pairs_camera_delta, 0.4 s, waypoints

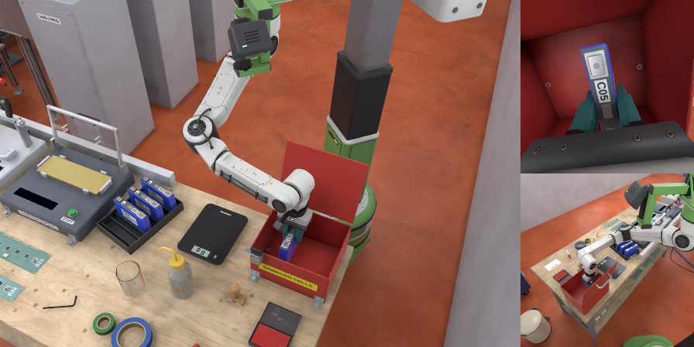R 101 198 1426, -2 74 68, -90 -31 31, 31. Camera 1271, 0 -69 -72

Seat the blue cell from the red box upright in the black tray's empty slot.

position x=-10 y=-96 z=-99 rotation rx=+0.0 ry=+0.6 rz=+1.4 grip=-16
